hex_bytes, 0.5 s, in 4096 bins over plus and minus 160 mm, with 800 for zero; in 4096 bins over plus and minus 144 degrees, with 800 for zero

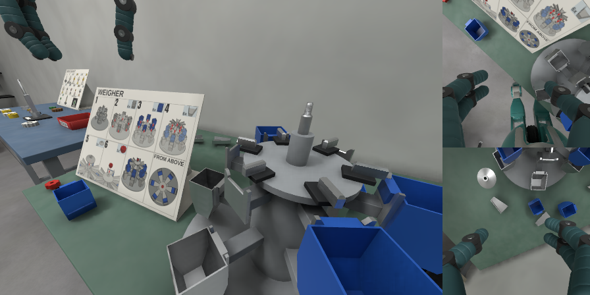R 331 -74 215, 0 100 -1, -54 1 84, 76, tips 0 -47 145, 12 46 147, -12 46 146. L -178 -29 244, -1 100 1, 98 1 19, 76, tips 0 47 145, 12 -46 147, -12 -46 146. Base. Head -18 26. Camera 314, 0 44 90, 100 0 0

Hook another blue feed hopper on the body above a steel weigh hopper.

8008008008008008006568008008008008008008008008008D461DA818028035E765B800800800800800800800800800800800800800800
